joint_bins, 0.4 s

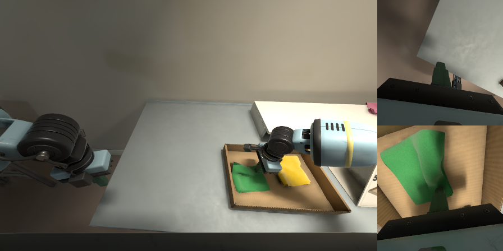R joints 112 54 -123 108 81 -60 -31, 431 -305 23, -1 0 -100, 100 -5 -1, 0. L joints 133 63 -120 140 -90 76 -93, 321 258 171, 0 0 -100, 22 -98 0, 0. Torso joints 459. Base. Head 0 46. Camera 161 0 577, 70 0 -72, 0 -100 0

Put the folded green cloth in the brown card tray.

127 122 131 118 134 127 122 0 128 128 128 128 128 128 128 0 128 128 128 128 128 128
